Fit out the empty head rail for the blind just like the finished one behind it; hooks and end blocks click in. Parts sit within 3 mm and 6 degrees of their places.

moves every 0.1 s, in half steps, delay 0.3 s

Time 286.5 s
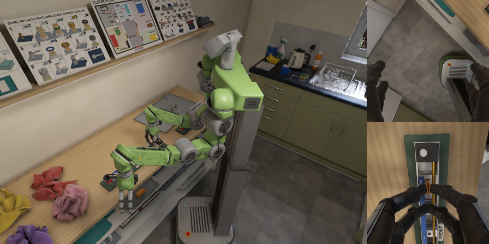C536 R464774566500600501579501438000t518494646i518509646m482504645r482495645e536734577 L452724420500600500497500600126t518574647i518426647m482426647r482574647e513689457

R501506504497500497500i500460471
R501506504
R503504503
R503506500
R503508500
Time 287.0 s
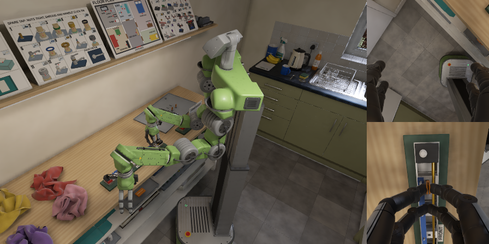C536 R464775567501600500579499438000t518494646i518509646m482504645r482495645e536734577 L452724420500600500497500600126t518574647i518426647m482426647r482574647e513689457

R501508501
R501508501
R501506501
R501506501
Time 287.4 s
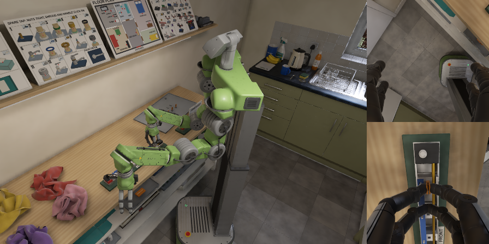C536 R464777567501600500579499438000t518494646i518509646m482504645r482495645e536735577 L452724420500600500497500600126t518574647i518426647m482426647r482574647e513689457

R501506501
hold
hold
R501500501
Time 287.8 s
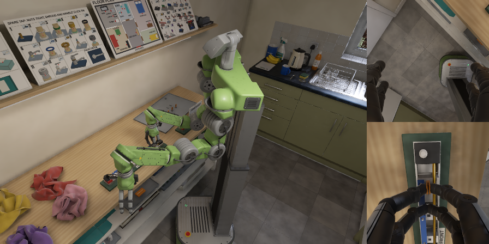C536 R464778567501600500579499438000t518494646i518509646m482504645r482495645e536735577 L452724420500600500497500600126t518574647i518426647m482426647r482574647e513689457

hold
hold
hold
R501500501
hold
